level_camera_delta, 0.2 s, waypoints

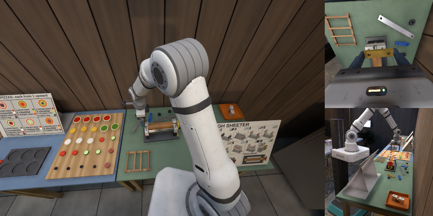R -121 627 447, -1 100 1, -12 -1 99, 84. Base. Camera 810, 0 76 65, 100 0 0

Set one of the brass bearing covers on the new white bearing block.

R514508488499501499490 B501500500
